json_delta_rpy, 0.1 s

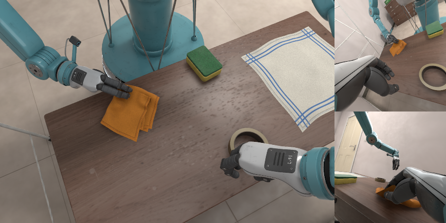R 406 84 531, -25 77 -59, 46 63 62, 1, tips 15 40 123, 21 55 125, 5 56 125. L 554 408 638, 0 0 -100, 3 100 0, 24, tips 15 -27 124, 21 -67 125, 4 -67 125. Camera 711 302 1099, -44 -15 -89, -32 95 0

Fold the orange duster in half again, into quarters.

{"right": {"grip": 0.00}}
